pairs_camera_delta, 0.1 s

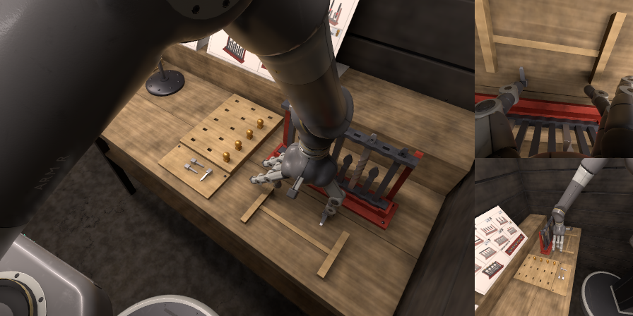R 162 91 720, 6 61 79, -83 -41 38, 120, tips 0 -73 176, 30 122 159, 0 70 178, -30 123 159. Base. Camera 668, -6 -61 -79

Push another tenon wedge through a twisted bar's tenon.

position x=+0 y=+1 z=+2 grip=-1 thumb thumb_x=+0 thumb_y=+1 thumb_z=+0 index index_x=+0 index_y=+4 index_z=-4 middle middle_x=+0 middle_y=+0 middle_z=-1 ring ring_x=+0 ring_y=+2 ring_z=-2 | base forward=+0 left=+0 turn_left=+0.0
